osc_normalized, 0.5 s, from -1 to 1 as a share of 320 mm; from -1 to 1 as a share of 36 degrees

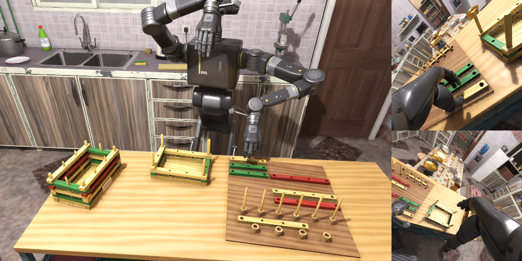R 367 49 502, 0 0 -100, 100 0 0, 96, tips 15 -12 123, 21 106 124, 4 106 125, -13 107 122, -28 104 102. L 437 263 62, 8 1 -100, -99 -12 -8, 30, tips 15 -25 124, 24 -69 125, 6 -69 126, -10 -40 66, -22 -39 59. Base. Camera 1446 273 806, -82 -21 -54, -26 97 2

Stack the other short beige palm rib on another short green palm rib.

[0.000, 0.000, 0.000, 0.000, 0.000, 0.000, -1.00, 0.000, 0.000, 0.000, 0.000, 0.000, 0.000, 0.000, 0.000, 0.000, 0.000, 0.000, 0.000, 0.000, 0.000, 0.000, 0.000, 0.003, -0.006, 0.000, 0.000, 0.000, 0.38, 0.000, 0.000, 0.000, 0.000, 0.000, 0.000, 0.000, 0.000, 0.000, 0.000, 0.000, 0.000, 0.000, 0.000, 0.000, 0.000, 0.000, 0.000]
